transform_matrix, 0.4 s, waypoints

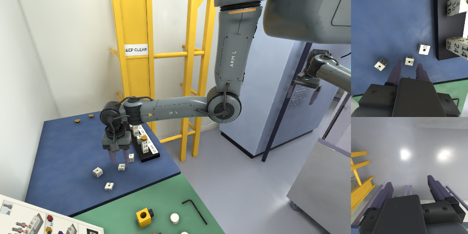R 300 -341 197, 0 0 -100, -87 -50 0, 94. L 137 569 47, 0 0 -100, -11 -99 0, 40. Base. Camera -393 458 538, 85 -17 -50, -18 -98 3
right matrix: 0.500 -0.866 0.001 0.300 -0.866 -0.500 0.001 -0.341 0.000 -0.001 -1.000 0.197; gripper: 0.094
left matrix: 0.994 -0.108 -0.003 0.137 -0.108 -0.994 0.002 0.569 -0.003 -0.002 -1.000 0.047; gripper: 0.040
base: 0.000 0.000 0.000

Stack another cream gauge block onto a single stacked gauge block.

left matrix: 0.994 -0.108 -0.003 0.137 -0.108 -0.994 0.002 0.569 -0.003 -0.002 -1.000 0.015
